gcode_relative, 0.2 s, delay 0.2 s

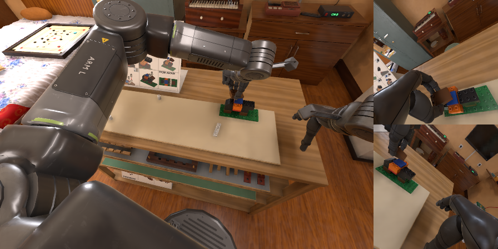R 501 -139 111, 0 0 -100, 97 24 0, 96, tips 15 -12 123, 21 106 124, 4 106 125, -13 107 122, -28 104 102. L 568 95 125, 0 1 -100, -86 -51 -1, 26, tips 15 -27 124, 23 -68 125, 6 -67 125, -11 -42 56, -22 -42 51. Base. Head 28 50. Camera 97 35 535, 51 30 -81, 47 -88 -4

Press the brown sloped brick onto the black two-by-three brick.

T2 G91 G1 X4.2 Y-16.6 Z-12.4 A0.1 B0.1 C-4.2 S11.4
